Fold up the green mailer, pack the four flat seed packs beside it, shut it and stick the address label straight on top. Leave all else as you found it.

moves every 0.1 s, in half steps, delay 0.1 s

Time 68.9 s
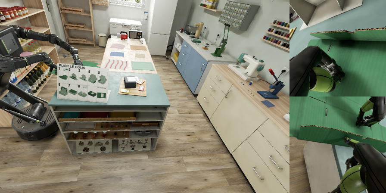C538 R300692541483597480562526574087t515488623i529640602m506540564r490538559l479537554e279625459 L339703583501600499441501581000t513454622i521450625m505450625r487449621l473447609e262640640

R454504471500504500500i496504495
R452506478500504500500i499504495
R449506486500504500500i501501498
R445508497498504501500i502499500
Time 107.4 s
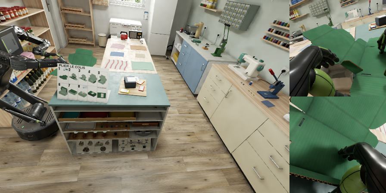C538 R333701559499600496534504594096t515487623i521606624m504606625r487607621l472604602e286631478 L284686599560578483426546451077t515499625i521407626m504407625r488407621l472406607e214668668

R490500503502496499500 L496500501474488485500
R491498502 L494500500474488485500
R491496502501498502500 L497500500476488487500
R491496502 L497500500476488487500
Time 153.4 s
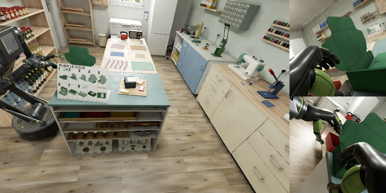C538 R293679544504593537523463590042t515518625i521575626m504575625r488576622l472577609e245673450 L293681589572566521445573459067t515494625i521413625m504412625r488412622l473412610e195700619

R481502477506502498500 L504496486532500512500
R483502480505502496500 L504498489532500512500
R486502480506504495500 L504498489532498512500
R486502480507504496500 L505498488530498511500e528500487
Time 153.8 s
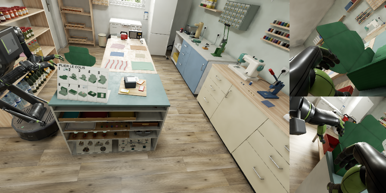C538 R290679539508591541524458587042t515518625i521575626m504575625r488576622l472577609e237672444 L294681587565566538438575477067t515494625i521413625m504412625r488412622l473412610e200700615

R486502478506502498500 L507498486530498511500
R487502479506502498500 L508500488532498512500
R487504479506504498500 L508498488532500512500
R489504478506504498500 L505500488532500512500
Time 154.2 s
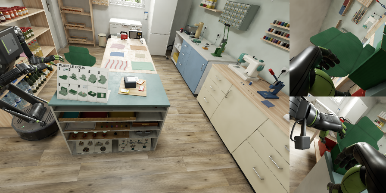C538 R287680533510588546526453585042t515518625i521575626m504575625r488576622l472577609e229670439 L296681584559560554431572494067t515494625i521413625m504412625r488412622l473412610e206700612

R488504476505502496500 L507500489529500512500
R488506476505502496500 L508498488523500515500
R489506475506504498500 L512498490513498521500
R491506474506504498500 L518496493502498527500e538490470
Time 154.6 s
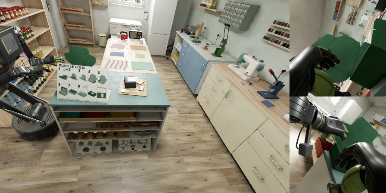C538 R285682528514586549527449582042t515518625i521575626m504575625r488576622l472577609e220669436 L298681582551557565423563506067t515494625i521413625m504412625r488412622l473412610e210699607

R492506475506504498500 L522496495495500531500e554484480
R492508475506502498500 L526494496492500533500e562478484
R494508474505502496500 L530496498492500533500e567474483
R494508471505504496500 L534496497492500533500e568468484
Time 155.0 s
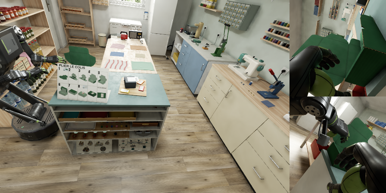C538 R284683522516583553527445579042t515518625i521575626m504575625r488576622l472577609e214669435 L302681580537569562411545503067t515494625i521413625m504412625r488412622l473412610e220696604

R494508471506504498500 L533498495492500533500e566464485
R494506471506502498500 L531498497492500533500e562462489
R495506473506502498500 L531506500490500532500e557464496
R495508473506504498500 L533518501490502532500e548466501
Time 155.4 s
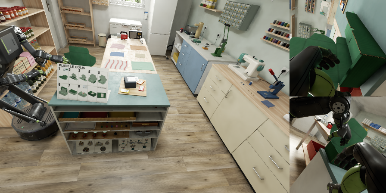C538 R283685516520581556528441576042t515518625i521575626m504575625r488576622l472577609e205670437 L309682579518579558402521501067t515494625i521413625m504412625r488412622l473412610e234689601

R495510473506504498500 L525532502492502528500e535476507
R497508471505504496500 L515544503493502522500e520486514
R496508474503502497500 L505550503495500515500e510494521
R497506481504502499500 L501546502e504498526
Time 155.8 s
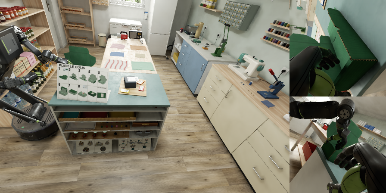C538 R283687509523577559529436572042t515518625i521575626m504575625r488576622l472577609e197673440 L314692579501585553400500501067t515494625i521413625m504412625r488412622l473412610e243683604

R497504490 L498532501
L498512501
hold
hold
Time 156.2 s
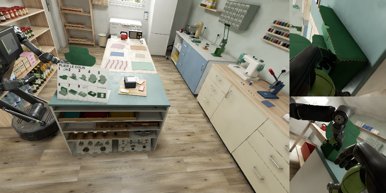C538 R283688507524576560529436571042t515518625i521575626m504575625r488576622l472577609e196674441 L314696579501585553400500501067t515494625i521413625m504412625r488412622l473412610e242683606

hold
L497498503
hold
R498496501 L498498504
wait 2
Li500501500m500501501r500501500l500498500
